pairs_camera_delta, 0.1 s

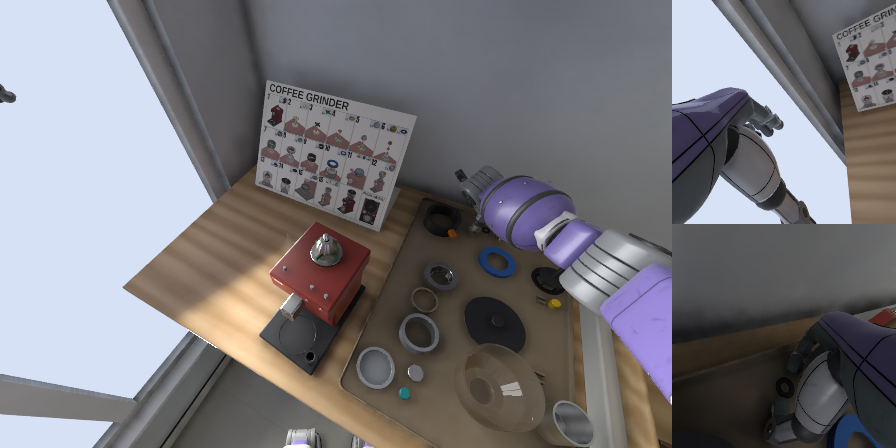R 412 20 730, 0 63 78, 99 -12 9, 19, tips 16 23 106, 17 70 107, 6 43 74, -10 40 66. L -441 -122 312, 0 55 83, -3 83 -55, 96, tips 15 12 123, 21 -106 124, 4 -106 125, -13 -107 122. Base. Head 1 51. Camera 580, 0 -63 -78

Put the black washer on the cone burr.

R: position x=+0 y=+1 z=+1 rotation rx=-0.1 ry=+0.0 rz=+0.1 grip=-2 thumb thumb_x=+0 thumb_y=+3 thumb_z=+0 index index_x=+0 index_y=-2 index_z=+1 middle middle_x=+0 middle_y=+0 middle_z=+1 ring ring_x=+0 ring_y=+0 ring_z=+0 | L: position x=+0 y=+0 z=+0
